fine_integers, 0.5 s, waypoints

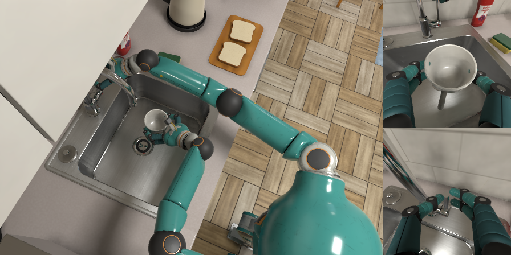R 870 -247 141, 78 29 -56, 35 -94 0, 11, tips 0 -15 145, 12 13 146, -12 13 146. L 604 -195 95, 78 -28 -56, -34 -94 -1, 74, tips 0 51 145, 12 -40 147, -12 -41 147. Camera 393 188 1102, 9 -39 -92, -92 -39 8
86971,-24736,14083,-25955,-4695,-13770,1097,0,-1511,14540,1151,1267,14630,-1152,1326,14613,60438,-19482,9487,26025,-4650,13920,7398,0,5072,14526,1152,-3985,14652,-1152,-4087,14652

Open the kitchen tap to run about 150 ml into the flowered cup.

86967,-24771,14066,-25976,-4782,-13631,602,0,-1693,14512,1152,538,14636,-1152,610,14624,66695,-17995,10987,26283,-3918,14131,6040,0,3079,14381,1151,-2369,14452,-1151,-2468,14452
